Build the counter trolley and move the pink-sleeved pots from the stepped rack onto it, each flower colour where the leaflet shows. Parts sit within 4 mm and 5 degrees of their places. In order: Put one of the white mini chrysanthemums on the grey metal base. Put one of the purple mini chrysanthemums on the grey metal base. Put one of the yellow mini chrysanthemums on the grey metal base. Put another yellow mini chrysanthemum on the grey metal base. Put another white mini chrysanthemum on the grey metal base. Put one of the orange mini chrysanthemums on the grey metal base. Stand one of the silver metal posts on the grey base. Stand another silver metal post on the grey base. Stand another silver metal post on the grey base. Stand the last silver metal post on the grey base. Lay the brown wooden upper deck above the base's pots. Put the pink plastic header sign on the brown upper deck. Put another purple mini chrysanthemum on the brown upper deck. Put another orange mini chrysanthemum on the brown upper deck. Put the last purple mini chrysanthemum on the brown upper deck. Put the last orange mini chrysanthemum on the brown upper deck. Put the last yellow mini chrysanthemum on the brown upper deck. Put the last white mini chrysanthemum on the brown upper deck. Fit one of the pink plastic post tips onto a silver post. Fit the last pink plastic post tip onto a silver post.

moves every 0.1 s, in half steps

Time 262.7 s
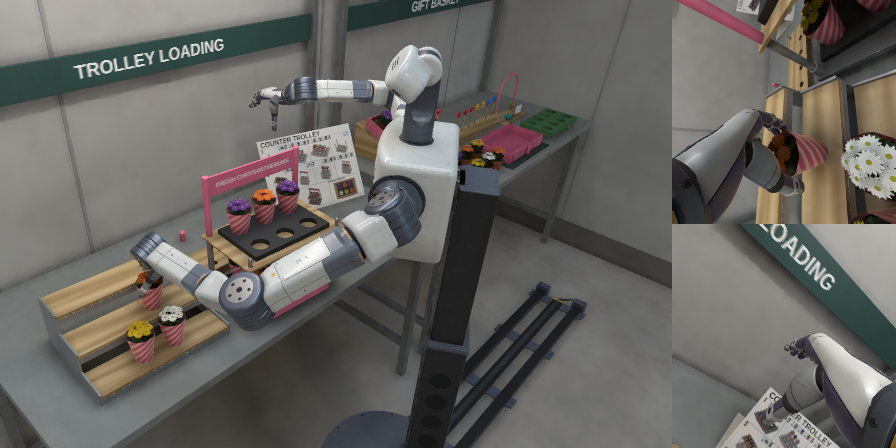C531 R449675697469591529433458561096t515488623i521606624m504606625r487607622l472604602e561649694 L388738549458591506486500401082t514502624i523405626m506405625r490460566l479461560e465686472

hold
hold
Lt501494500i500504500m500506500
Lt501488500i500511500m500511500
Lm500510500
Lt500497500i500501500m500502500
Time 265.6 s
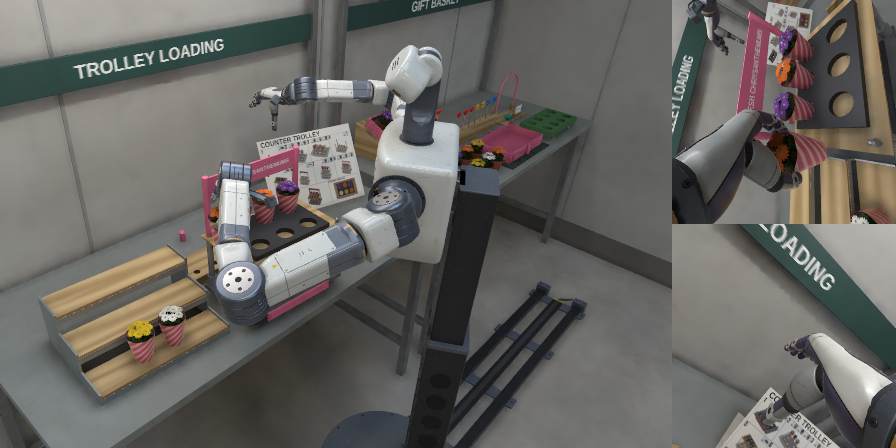C531 R449675697469591529433458561096t515488623i521606624m504606625r487607622l472604602e561649694 L436694564458591506486500401063t516492624i524415626m506414625r489458556l478459551e463671461

L591468550
L591472554
L591474558
L586478561
L588482566
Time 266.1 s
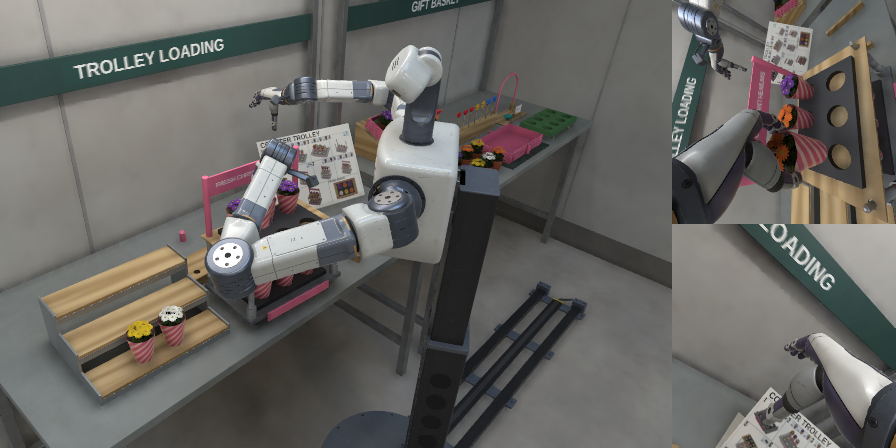C531 R449675697469591529433458561096t515488623i521606624m504606625r487607622l472604602e561649694 L462686579458591506486500401063t516492624i524415626m506414625r489458556l478459551e456668479

L586490567
L584496569
L582506571
L578518573
L566536564e511510587
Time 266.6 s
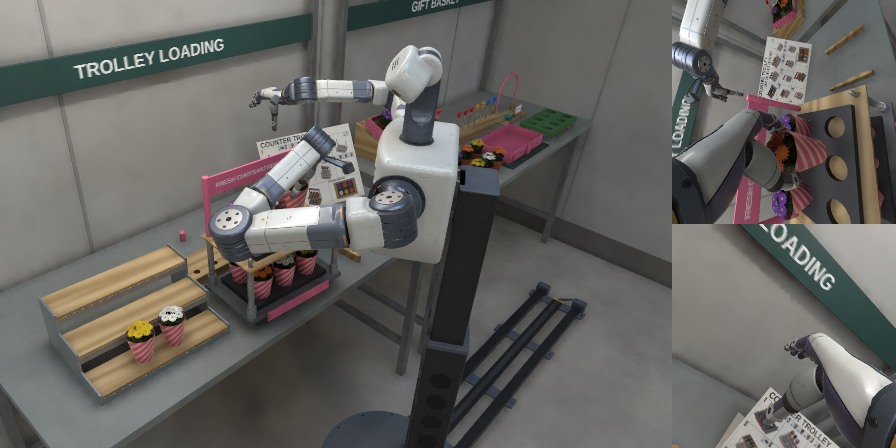C531 R449675697469591529433458561096t515488623i521606624m504606625r487607622l472604602e561649694 L485687598458591505486500401063t516492624i524415626m506414625r489458556l478459551e454667508

L553550553
L530552530
L513548513
L502528502
hold
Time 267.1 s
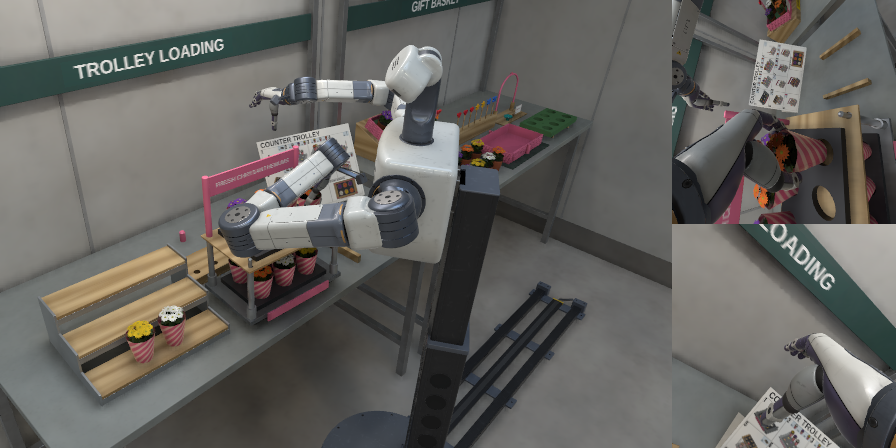C531 R449675697469591529433458561096t515488623i521606624m504606625r487607622l472604602e561649694 L492698606458591505486500401063t516492624i524415626m506414625r489458556l478459551e457673517

hold
hold
L500500500
L500504498
L500508496
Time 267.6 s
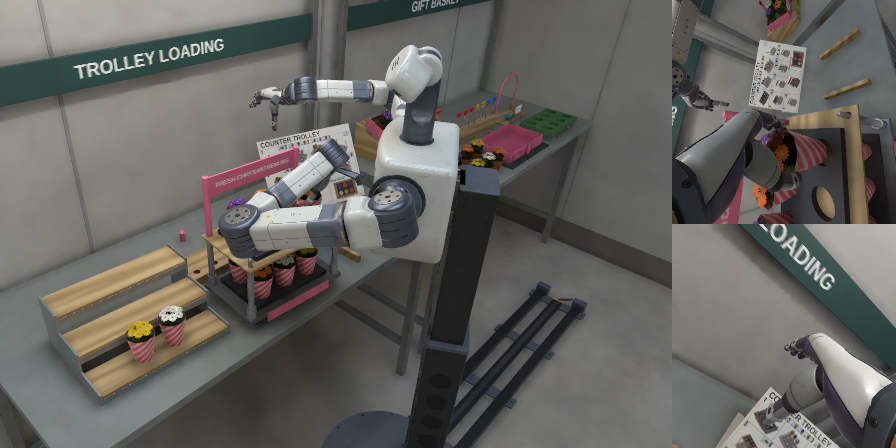C531 R450675698469591529433458561096t515488623i521606624m504606625r487607622l472604602e561649694 L492699606458591506486500401063t516492624i524415626m506414625r489458556l478459551e457673517

L500510496
L500512498
L500512500
L500512500
L500512500
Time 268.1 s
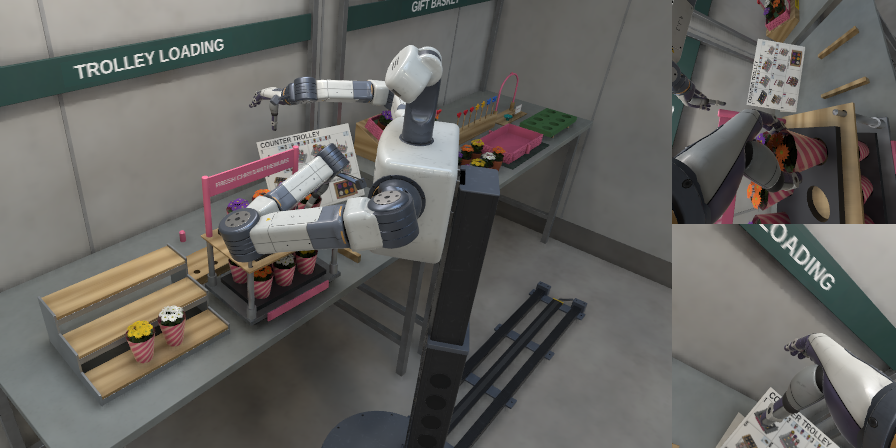C531 R449675698469591529433458561096t515488623i521606624m504606625r487607622l472604602e561649694 L492702605458591506486500401063t516492624i524415626m506414625r489458556l478459551e458675516

L500512500
L500510500
L500510500
L500508500
hold
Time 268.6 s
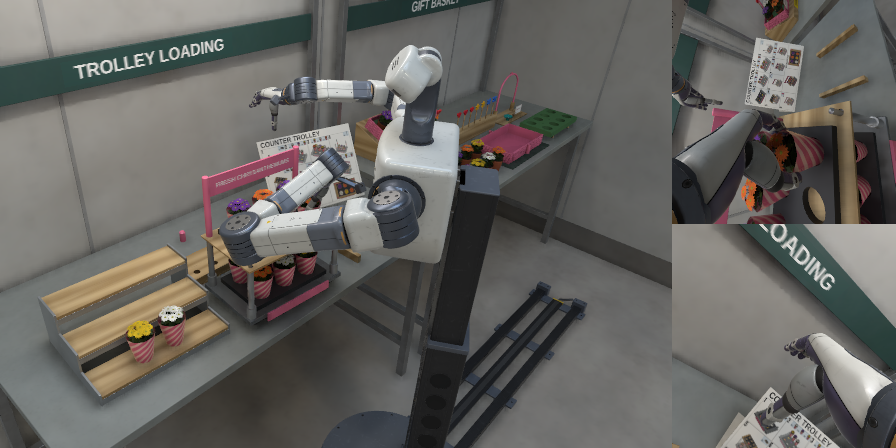C531 R449675697469591529433458561096t515488623i521606624m504606625r487607622l472604602e561649694 L492705605458591506486500401063t515492624i524415626m506414625r489458556l478459551e458677515

L502502500
hold
Lt500486499m500508499r500499500
L500502500t500494500i500503500m500504500
Lt501500500i500499500m500499500r500501500
Lt500502500i500497500m500498500r500501500
Lt500504500i500495500m500496500
Lt500509500i500492500m500492500r500501502l500501502
Li500494500m500494500r500501504l500501503
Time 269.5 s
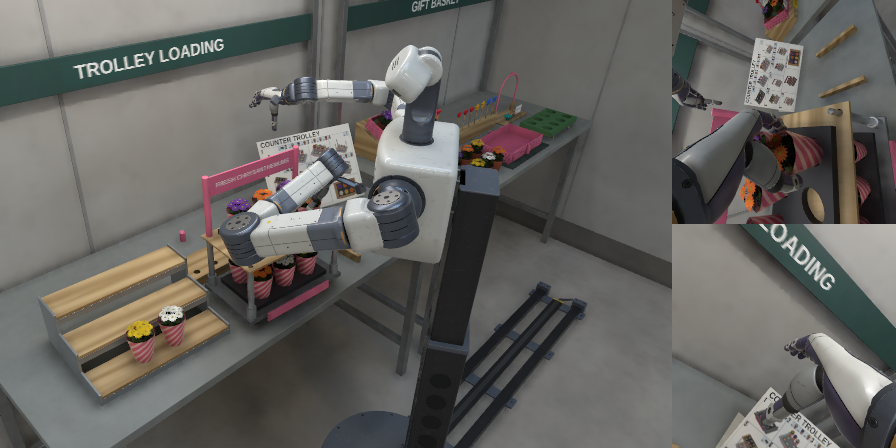C531 R449675697469591529433458561096t515488623i521606624m504606625r487607622l472604602e561649694 L492705605458591506486500401070t515495624i524410626m506410625r490458556l478459551e458677515

Lt500504500l500500505
Lr500501506l501500504
hold
Lr500500504l500500502
Lr500500502l500500502
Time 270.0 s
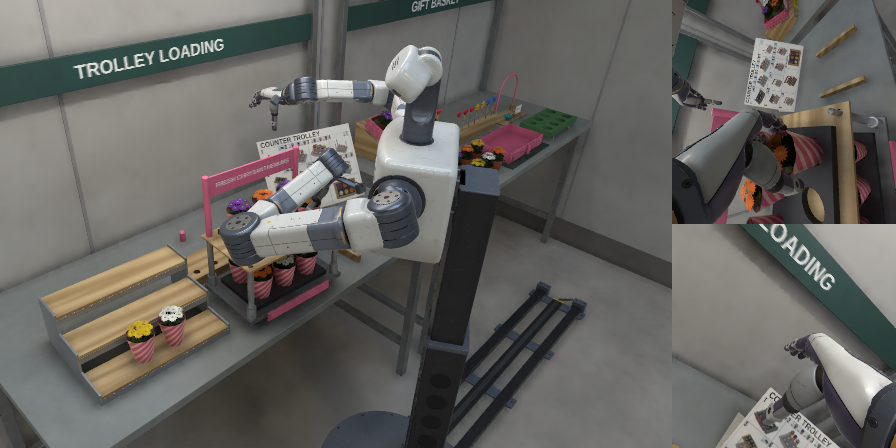C531 R449675697469591529433458561096t515488623i521606624m504606625r487607622l472604602e561649694 L492705605458591506486500401080t515501624i524406626m506405625r490460564l478459557e458677515

Lr500500502
hold
L500482500l500501501
L500454500
L492432494l501501501
L479424481500498500500
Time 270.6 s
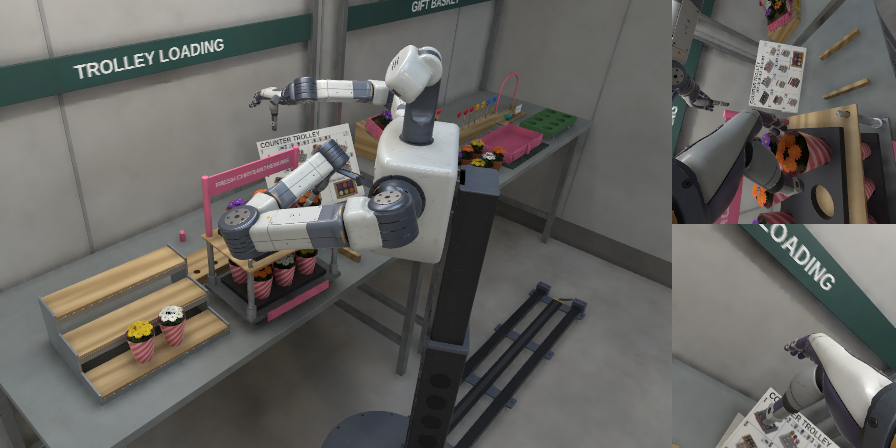C531 R449675698469591529433458561096t515488623i521606624m504606625r487607622l472604602e561649694 L492697605458591506486500401080t515501624i524406626m506405625r490460566l478460559e457672516

L456434461500496500500
L433452442500494500500
L418474429500492500500
L413490422500490500500
L415502423500490500500
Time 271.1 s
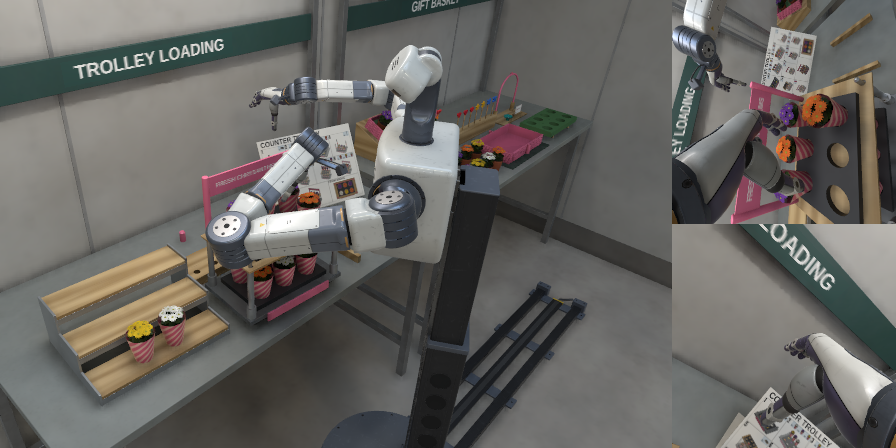C531 R449675697469591529433458561096t515488623i521606624m504606625r487607622l472604602e561649694 L475686590458591504492500400080t515501624i524406626m506405625r490460566l479461559e454667496

L416508427500492500500
L418514429500492500500
L416520427500492500500
L415524425498492500500e532502404
L416526427498492500500e533496414
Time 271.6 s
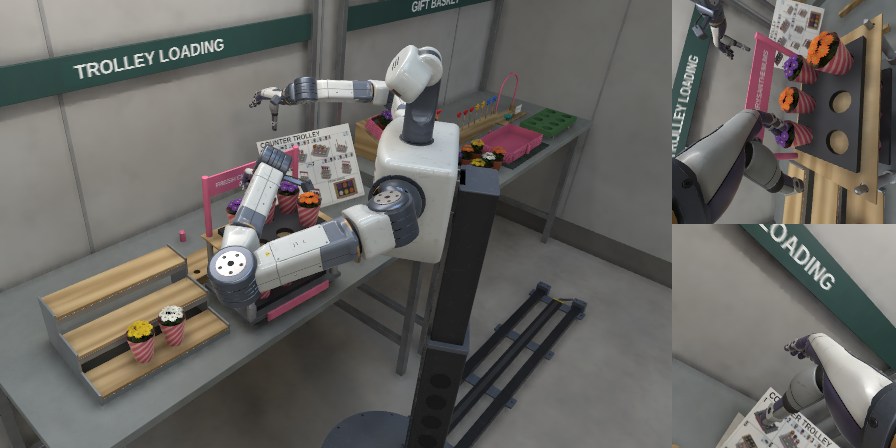C531 R450675697469591528433458561096t515488623i521606624m504606625r487607622l472604602e561649694 L452690570458591500499500400080t515501624i524406626m506405625r490460566l479461559e460669468

L418530429500490502500
L418534429500490502500
L418536429500492500500
L418536429500492500500
L420540429500492500500
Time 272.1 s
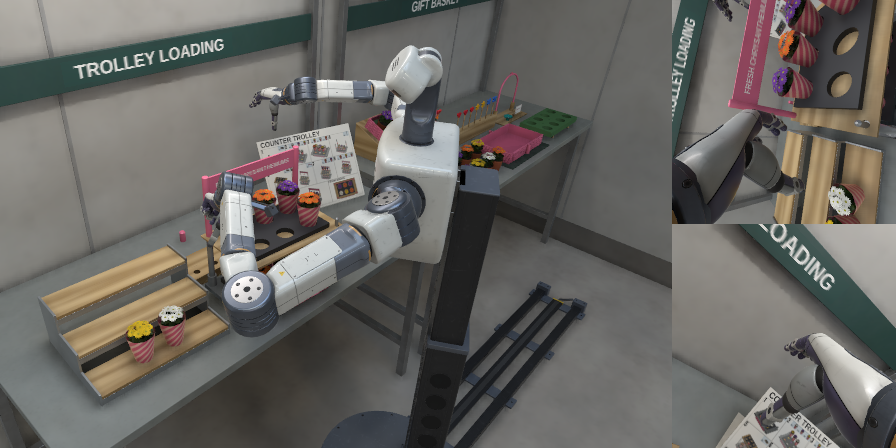C531 R450675697469591529433458561096t515488623i521606624m504606625r487607622l472604602e561650694 L430699551458591497507500400080t515501624i524406626m506405625r490460566l479461559e470670450

L420544431500492500500
L422548431500492500500
L424548433500492502500
L426554433500492502500
L428558435500494500500
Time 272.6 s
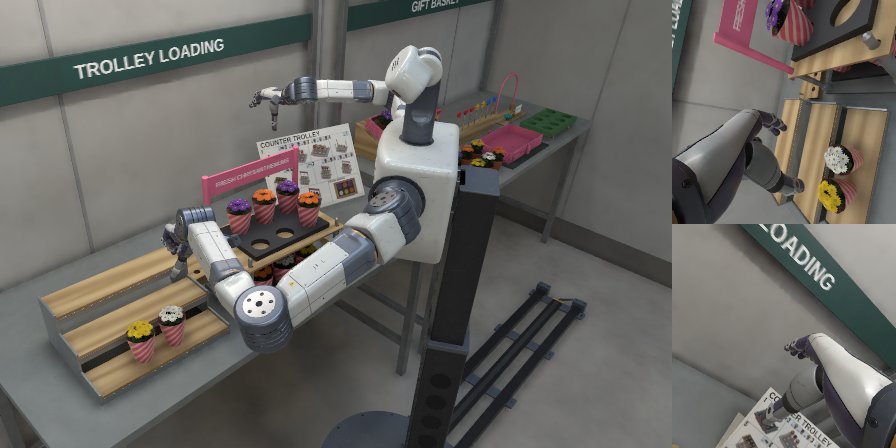C531 R449675697469591529433458561096t515488623i521606624m504606625r487607622l472604602e561650694 L409711532458591494514500401080t515501624i524406626m506405625r490460566l479461559e476673444

L430562438500494500500
L432568440500492500500
L441576448
L449584455500496502500e497522514
L466576470500496502500
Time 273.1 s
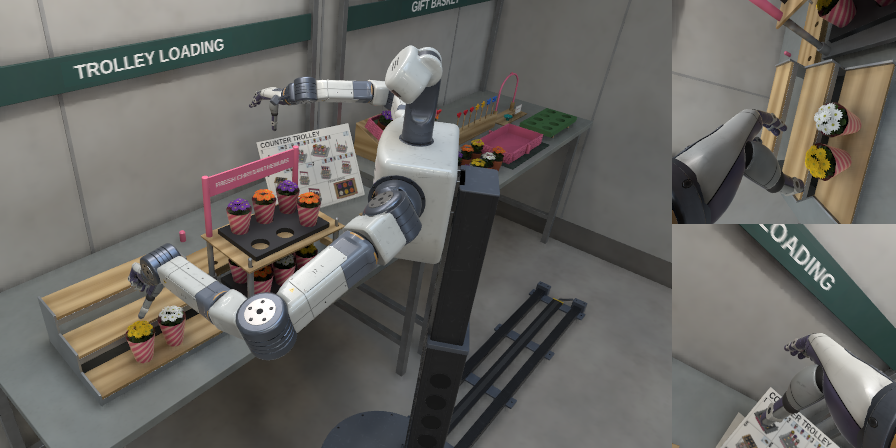C531 R449675697469591529433458561096t515488623i521606624m504606625r487607622l472604602e561650694 L393731517459591492519500402080t515501624i524406626m506405625r490460566l479461559e477678445

L481562485
L494540496
hold
L500502500
hold
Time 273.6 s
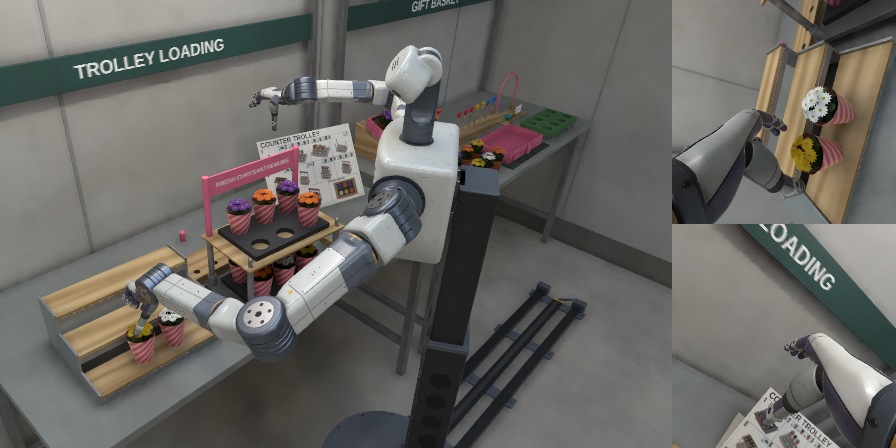C531 R449675697469591529433458561096t515488623i521606624m504606625r487607622l472604602e561650694 L390740515459591492520500402080t515501624i524406626m506405625r490460566l479461559e477681447

hold
L500510500
L500528500
L502542500
L502550500
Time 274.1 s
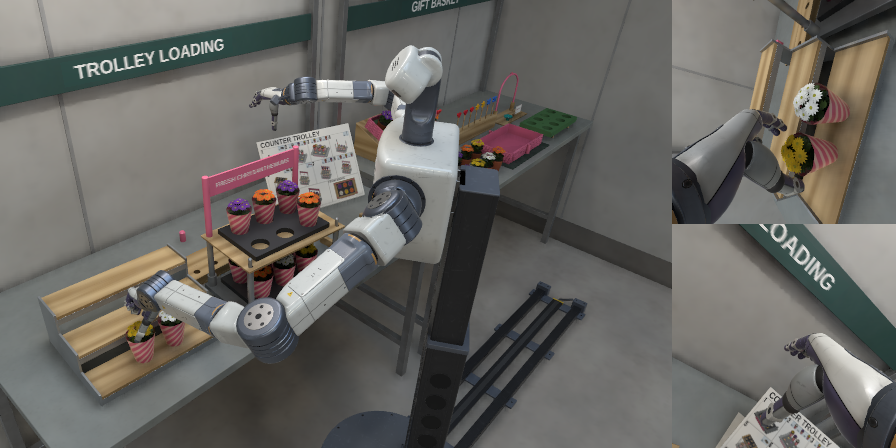C531 R449675697469591529433458561096t515488623i521606624m504606625r487607622l472604602e561650694 L390746515459591492520500402080t515501624i524406626m506405625r490460566l479461559e477683448

L500548500
L500540502
L498524500
hold
L500500500
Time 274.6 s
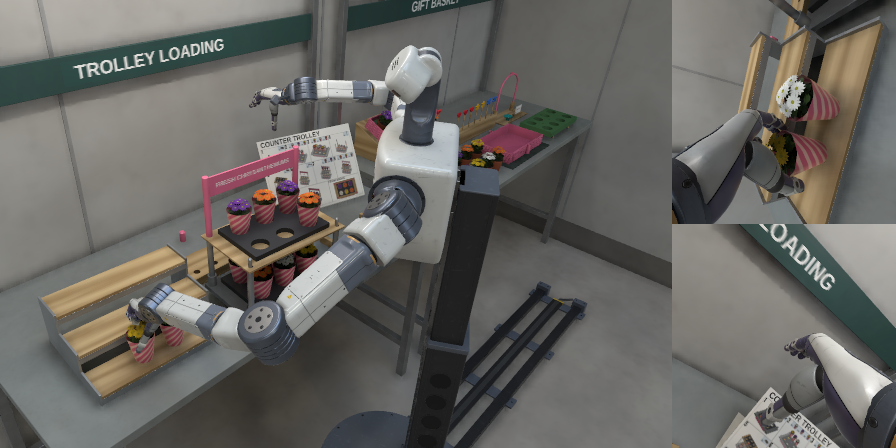C531 R449675697469591529433458561096t515488623i521606624m504606625r487607622l472604602e561650694 L390753515459591492520500402080t515501624i524406626m506405625r490460566l479461559e477687451

hold
Lt500499500i500499500m500501500
L500500500t500489500i500510500m500511500
hold
Lt500496500i500509499m500505500
Lt500502500
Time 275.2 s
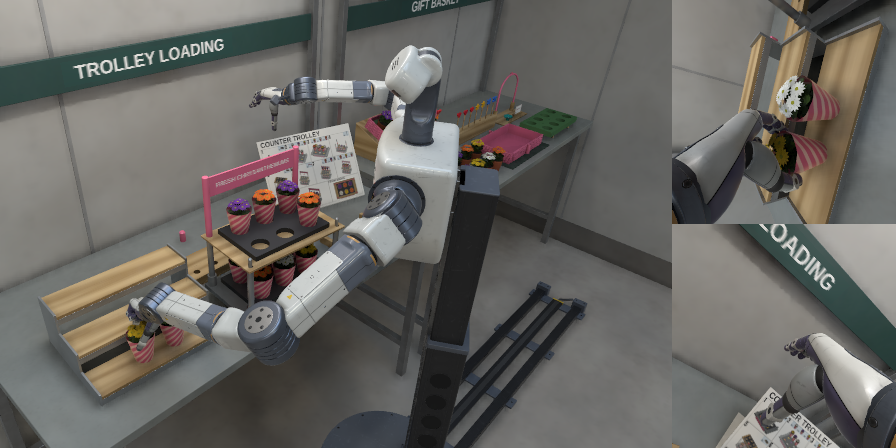C531 R449675697469591529433458561096t515488623i521606624m504606625r487607622l472604602e561650694 L390753515459591492520500402065t515495625i524415625m506413625r490460566l479461559e477687451

Lt500497500i500499500m500502500
Lt501489500i500501500m500505499r500499498l500500498
Lt501484499i499504500m500507499r500500497
Li499506500r500500497l501500497
Lt500485499i499508500m500510499r500500497
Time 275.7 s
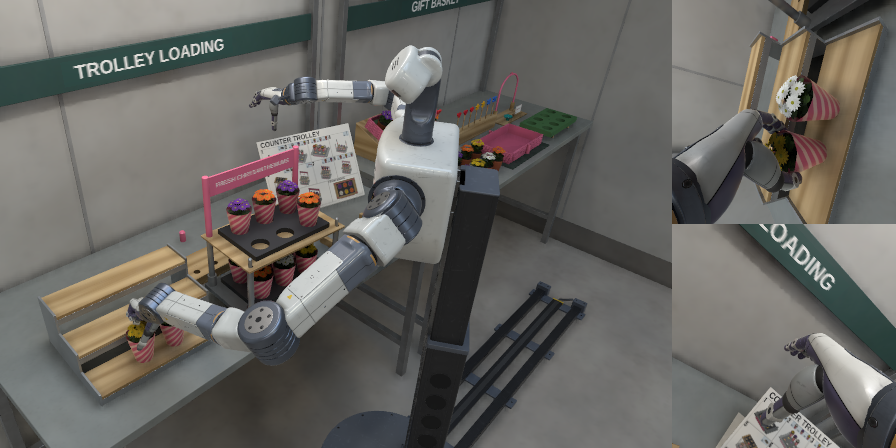C531 R449675697469591529433458561096t515488623i521606624m504606625r487607622l472604602e561650694 L390754515459591492520500402062t515492624i524415625m506414625r490460563l479461557e477687451

L500482500r500500497l501499498
L500456500r500500497l500500498
L504428502r500500497l500500498
L511408509e497456476
L519396517r500499497l500499498
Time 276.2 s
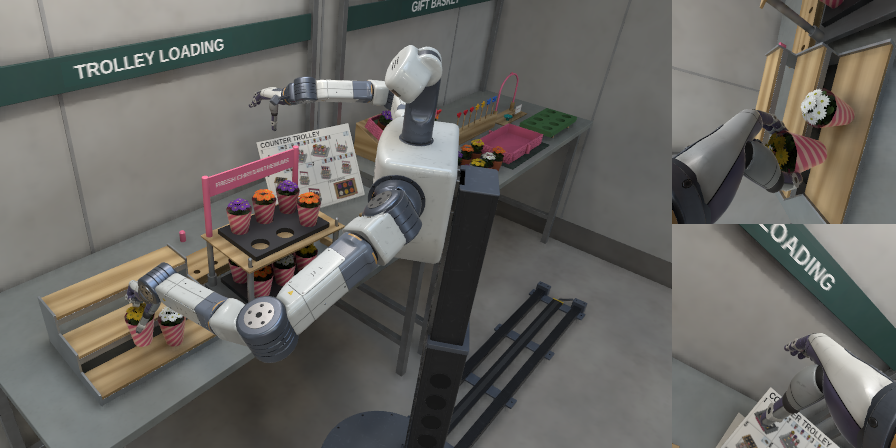C531 R449675697469591529433458561096t515488623i521606624m504606625r487607622l472604602e561649694 L392737516458590492520501402062t515492624i524416625m506414625r490460559l479460554e477681447

L528398526
L538406534
L548410541r500499499l500499498
L555418548
L561426554
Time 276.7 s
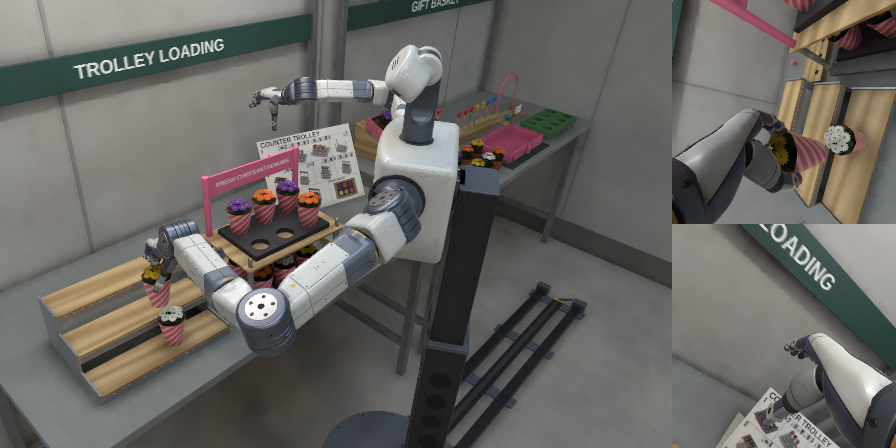C531 R449675697469591529433458561096t515488623i521606624m504606625r487607622l472604602e561649694 L404713527458591492520500402062t515492624i524416625m506415625r490459557l478459551e477673443

L567436558t499485499r499499499
L570442562
L570450564
L572456567
L576460567e470490534
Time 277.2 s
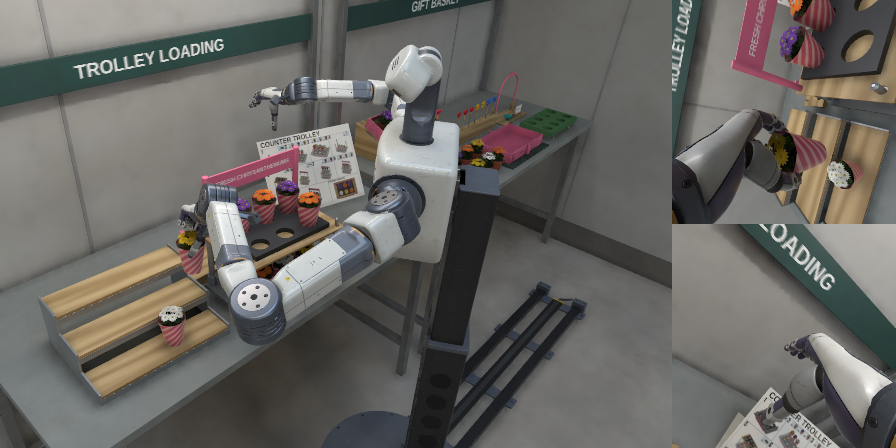C531 R449675697469591529433458561096t515488623i521606624m504606625r487607622l472604602e561649694 L423699544458591492520501402062t514492624i524416625m506414625r490458556l478458551e473671447

L578464569
L580468569
L580474571
L580480571
L582482573
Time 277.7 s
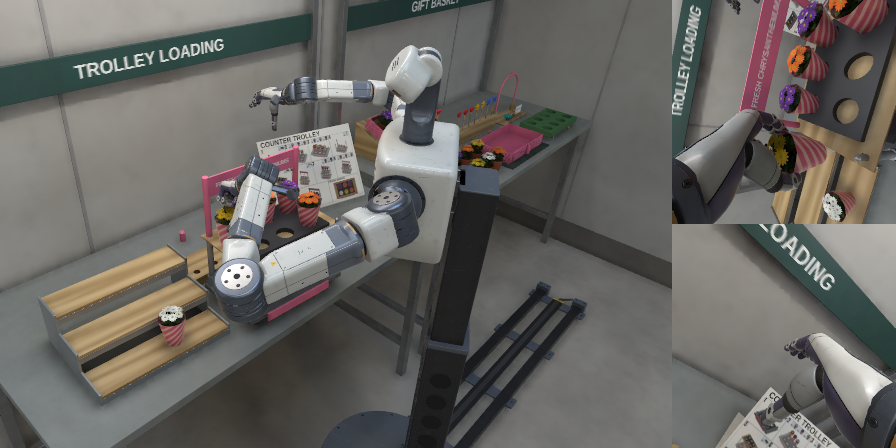C531 R449675697469591529433458561096t515488623i521606624m504606625r487607622l472604602e561649694 L444692562458591492520501402062t514492624i524416625m506414625r490458556l478458551e463670461

L582486573
L582492571
L582496571
L582504571
L578512569
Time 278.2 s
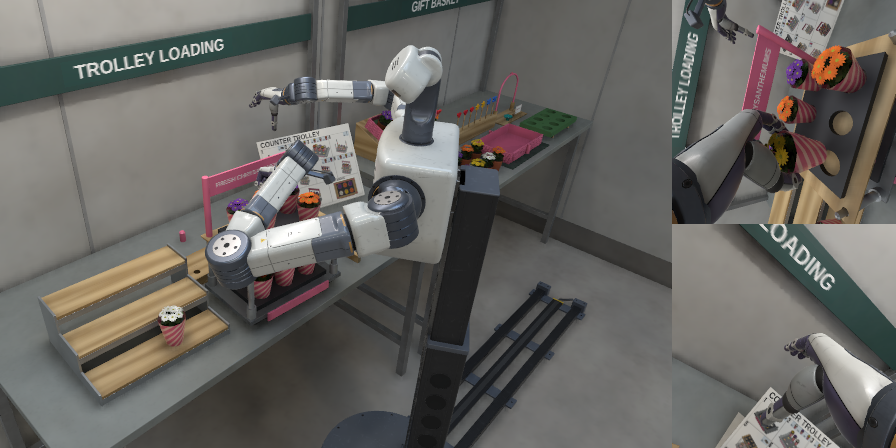C531 R449675697469591529433458561096t515488623i521606624m504606625r487607622l472604602e561649694 L464691579459591492520500402062t514492624i524416625m506414625r490458556l478458551e455671488

L574520565e496506600
L557530550t501485499i500506500r500499499
L534536530
L515528511
L504512502
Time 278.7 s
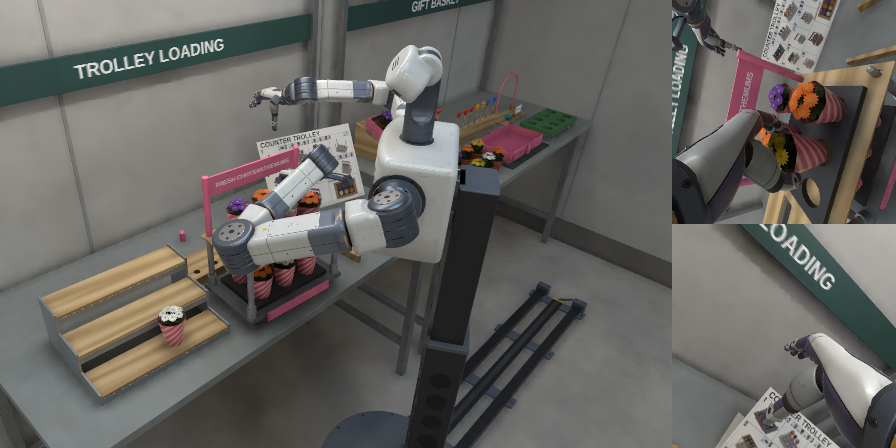C531 R450675698469591529433458561096t515488623i521606624m504606625r487607622l472604602e561649694 L476698590459591491520500402062t515492624i524416626m507414625r490457556l478458551e456675504

hold
hold
L500500500
L500502500
L502506500
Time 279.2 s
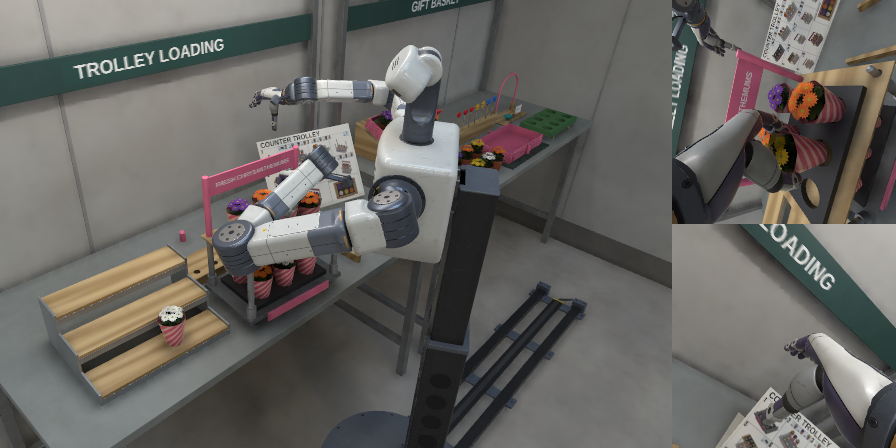C531 R449675698469591529433458561096t515488623i521606624m504606625r487607622l472604602e561649694 L476699590459591492520500402062t515492624i524416626m507414625r490457556l478458551e456675504

L502510498
L502512498
L500512500
L500512500
L500512500
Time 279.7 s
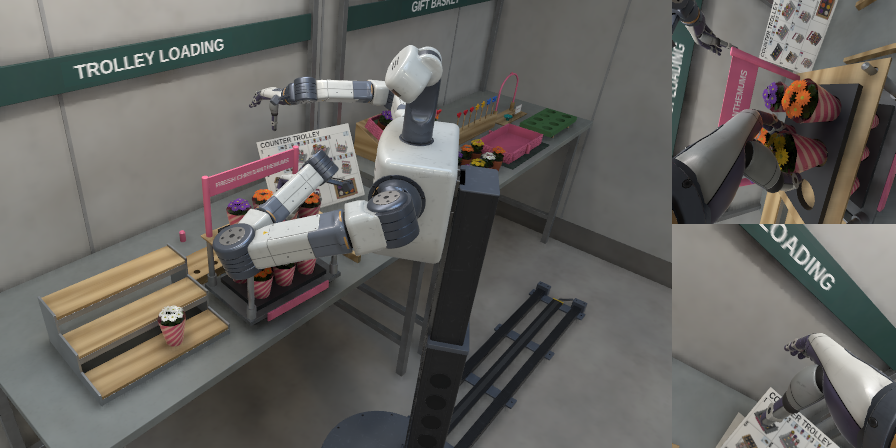C531 R449675697469591529433458561096t515488623i521606624m504606625r487607622l472604602e561649694 L476702590459591492520500402062t515492624i524416626m507414625r490457556l478458551e457677503

L500512500
L500510500
L500510500
L500510500
L500506500
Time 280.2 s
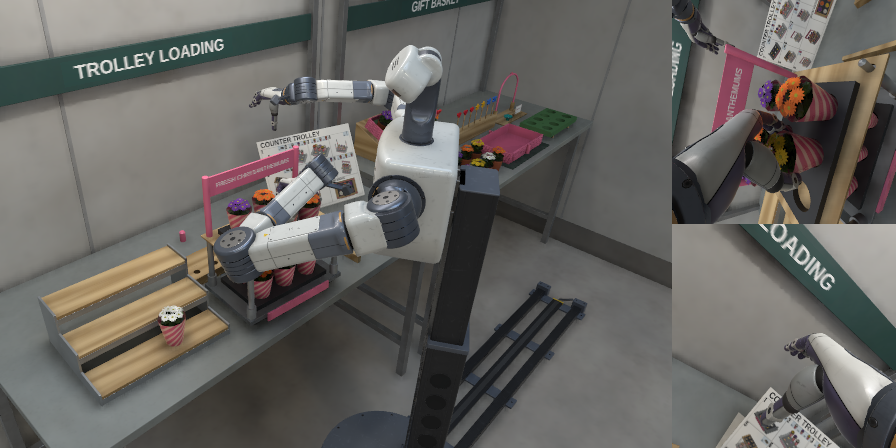C531 R449675697469591529433458561096t515488623i521606624m504606625r487607622l472604602e561649694 L476705590458591492520500402062t514492624i524416626m506414625r490457556l478458551e457679502

hold
L500500500t502484500
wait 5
Lt501491500i499504500m500505500
Lt500499500i500501500m500501500
L500500500t500502500i500498500m500498500
Lt500504500i500496500m500496500
Lt500508500i500490500m500491500r500501502l500501501
Lr500502504l500501504
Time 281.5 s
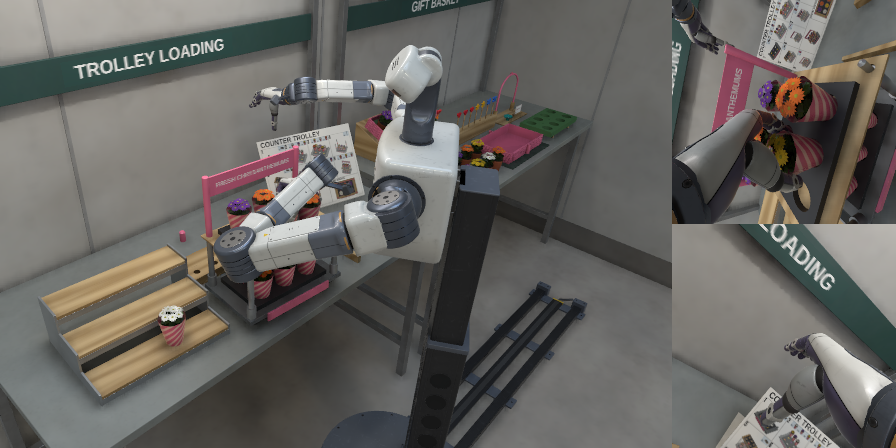C531 R449675697469591529433458561096t515488623i521606624m504606625r487607622l472604602e561649694 L476705590459591492520500402072t514497625i524410626m506409626r490457556l478459551e457679502

Lt501504500l501502506
Lm500499500r500501506
Ll500500502
Lr500500504l500500502
Ll501501502
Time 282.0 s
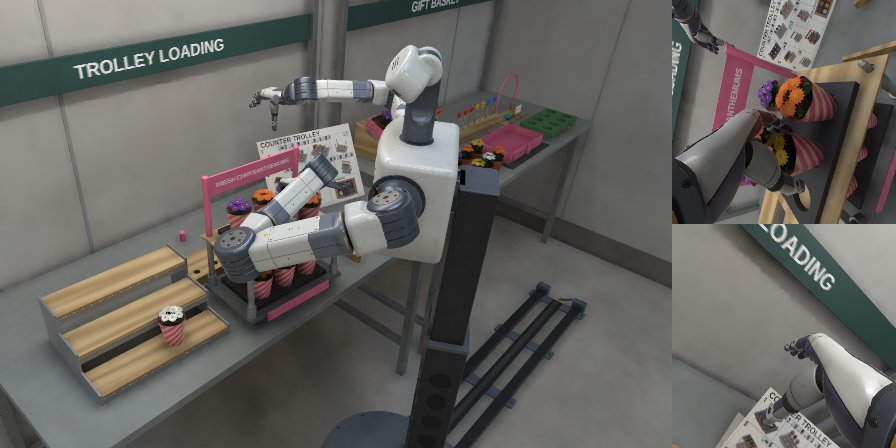C531 R449675697469591529433458561096t515488623i521606624m504606625r487607622l472604602e561649694 L476705590459591492520500402081t515501625i524405626m506405626r490459564l478460557e457679502

Lr500500502l501501503
Lr500500502
L500488500
L500460500
L494440496
L483432485
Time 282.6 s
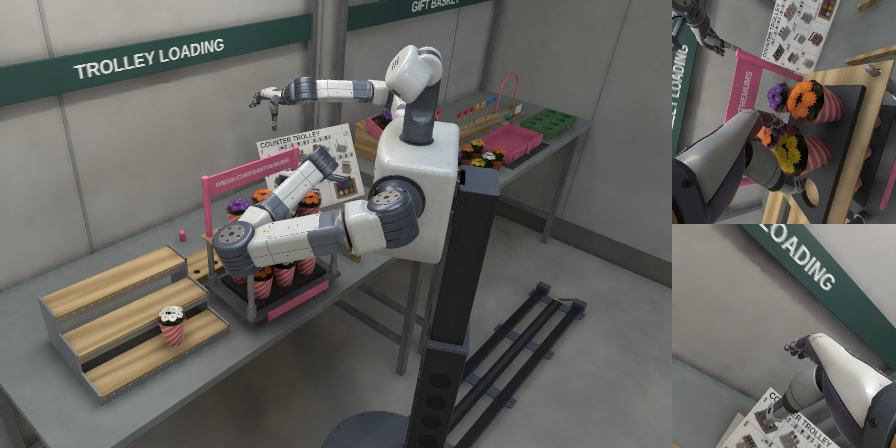C531 R449675697469591529433458561096t515488623i521606624m504606625r487607622l472604602e561649694 L476697590459591492520501402081t515501625i524405626m506405626r490459566l479461560e456675504

L462442468
L437458446
L420476431500502500500
L415494425
L413508424498502500500
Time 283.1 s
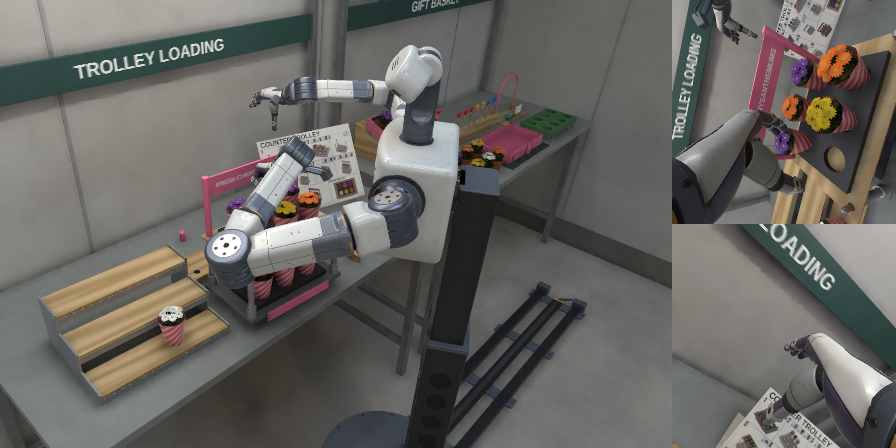C531 R449675697469591528433458561096t515488623i521606624m504606625r487607622l472604602e561649694 L459688576459591492519500402081t515501625i524405626m506405626r490459566l479461560e456670483

L416516429498504500500
L418522433
L418530433
L418536431500502500500
L420542431
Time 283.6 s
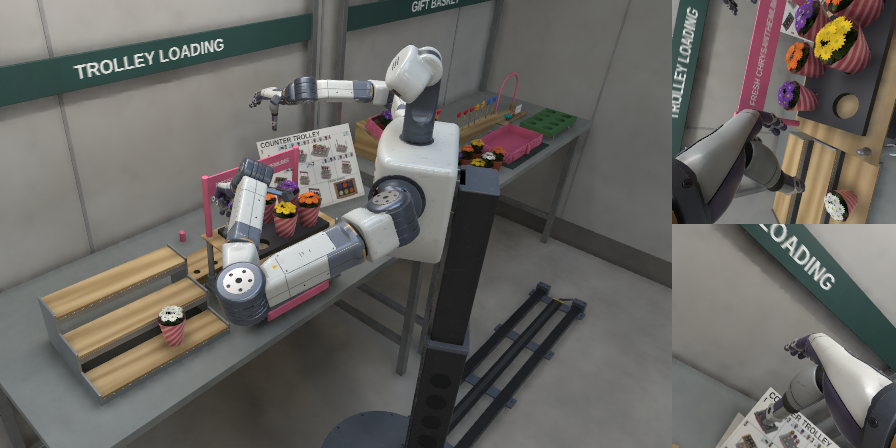C531 R450675698469591528433458561096t515488623i521606624m504606625r487607622l472604602e561649694 L437695557459591492517499401081t515501625i524405626m506405626r490459566l479461560e465672458

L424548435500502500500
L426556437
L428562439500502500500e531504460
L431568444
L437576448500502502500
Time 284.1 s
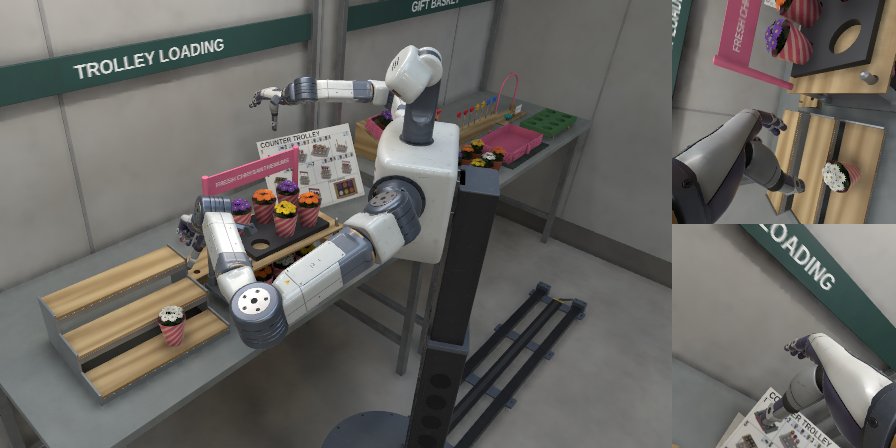C531 R450675697469591529433458561096t515488623i521606624m504606625r487607622l472604602e561650694 L419708542459591493515499401081t515501625i524405626m506405626r490459566l479461560e474674447

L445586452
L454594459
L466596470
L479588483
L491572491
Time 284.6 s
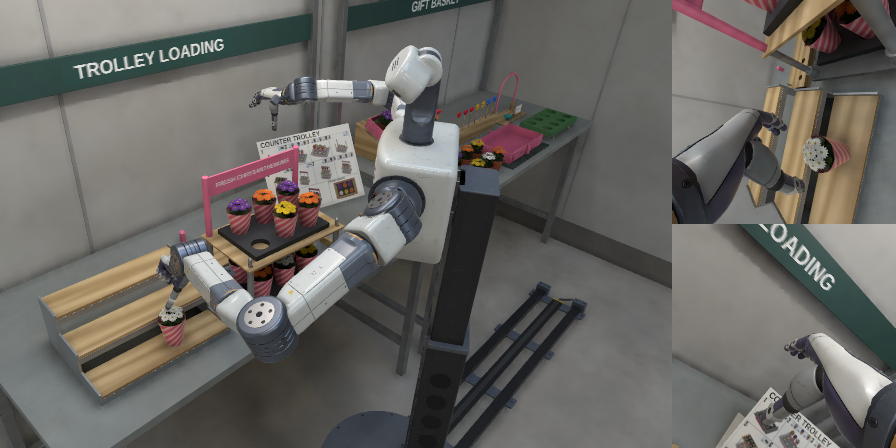C531 R449675697469591529433458561096t515488623i521606624m504606625r487607622l472604602e561649694 L407734531458591493514499401081t515501625i524405626m506405626r490459566l479461560e477681446

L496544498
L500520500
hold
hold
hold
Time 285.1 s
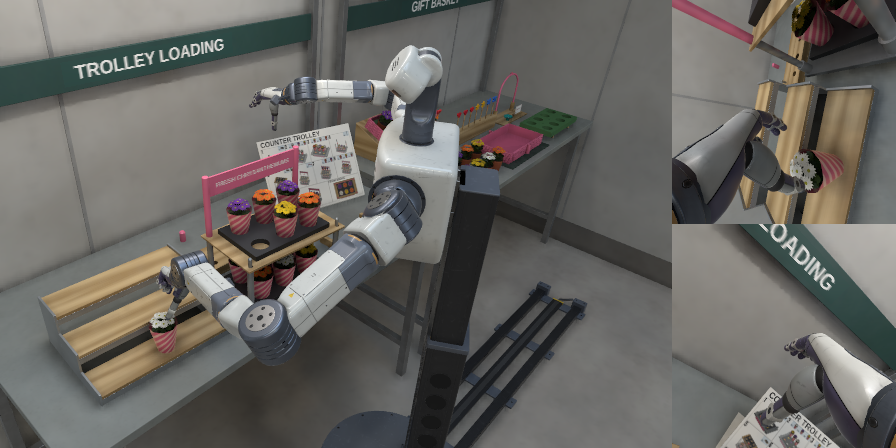C531 R449675697469591529433458561096t515488623i521606624m504606625r487607622l472604602e561649694 L406740531458590493514499401081t515501625i524405626m506405626r490459566l479461560e478683447

L493484488500492500500
L485472477500486500500
L482478473500482500500
L486494475500484500500
L491514483500490500500
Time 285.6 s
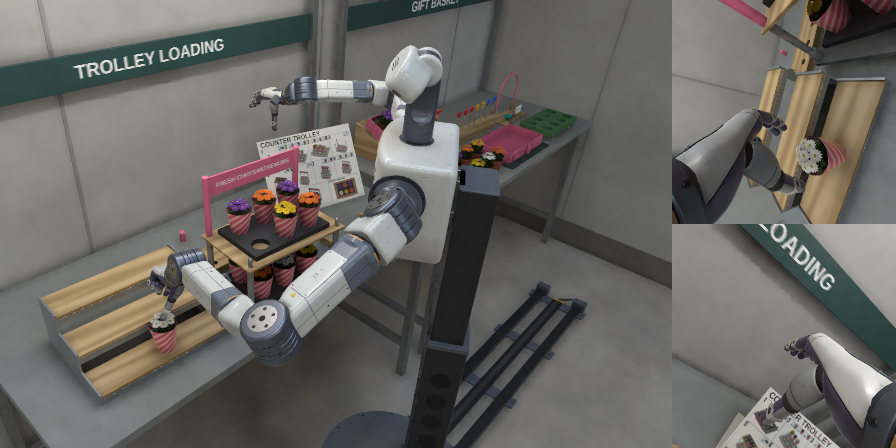C531 R450675697469591529433458561096t515488623i521606624m504606625r487607622l472604602e561649694 L403736526459591489526500403081t515501625i524405626m506405626r490459566l479461560e479682445

L495526492
L498522498500498500500
hold
hold
hold
L500518500
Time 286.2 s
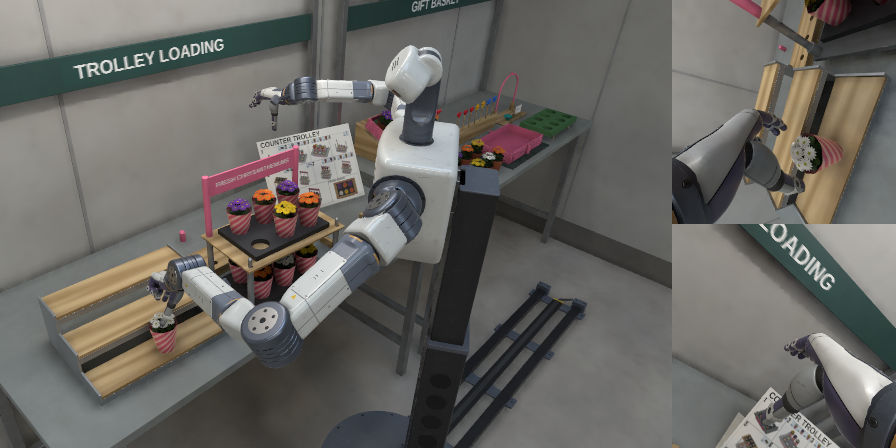C531 R450675697469591529433458561096t515488623i521606624m504606625r487607622l472604602e561649694 L402740525459591488528500404081t515501625i524405626m506405626r490459566l479461560e479683446

L500536500e500506506
L500550500
L498550500
L500544500
L500532500
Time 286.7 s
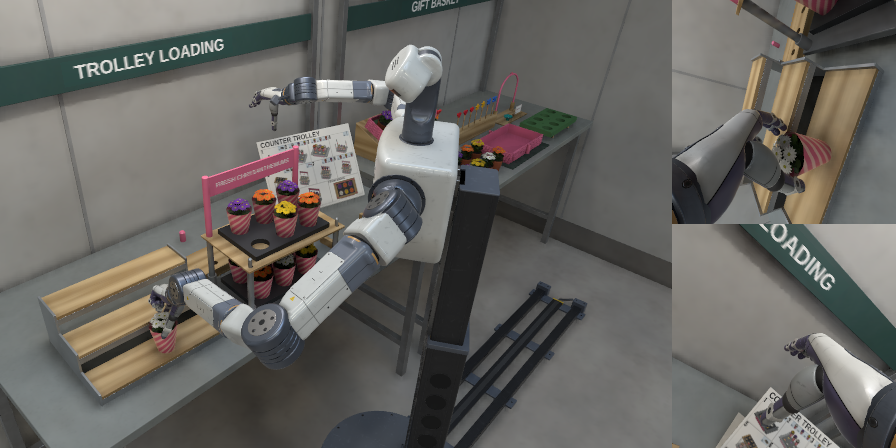C531 R449675697469591529433458561096t515488623i521606624m504606625r487607622l472604602e561649694 L402751525459591488528500404081t515501625i524405626m506405626r490459566l479461560e480687448

L500518500
hold
L500500500
hold
Lt500496500i500505500m500505500
Lt500490500i500511500m500511500
Lm500511500
